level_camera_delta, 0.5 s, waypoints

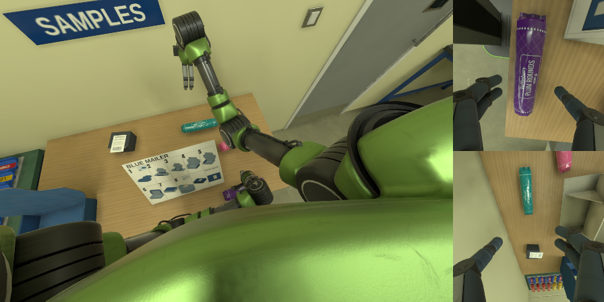R -179 484 568, -22 97 -6, 26 0 -97, 85, tips 0 -52 146, 12 51 147, -12 50 147. L 99 782 150, 1 100 0, -34 0 94, 85, tips 0 52 145, 12 -50 146, -12 -50 147. Base. Camera 892, 0 91 40, 100 0 0

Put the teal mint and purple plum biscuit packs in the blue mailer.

R499500499500500500501t500500500i500500500m500500500 L499500500500500500501t500500500i500500500m500500500 B505482500
